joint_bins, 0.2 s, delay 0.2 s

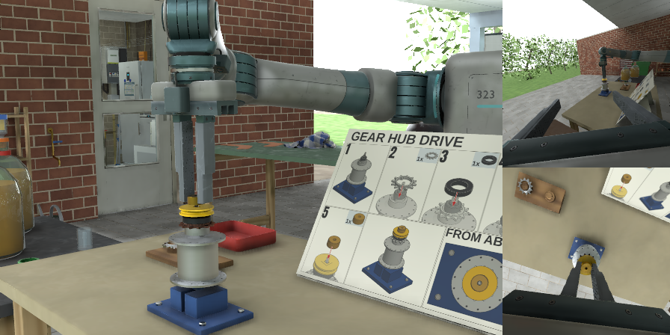R joints 97 40 -81 70 -90 104 -146, 719 -352 188, -1 0 -100, 7 100 0, 25. L joints 43 42 8 87 -67 87 -42, 652 356 302, 35 -93 -10, -93 -35 4, 128. Torso joints 607. Base. Camera 1398 176 333, -84 -53 -12, -53 85 -1

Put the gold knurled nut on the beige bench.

129 127 128 127 128 129 128 0 128 128 128 128 128 128 128 255 128 128 128 128
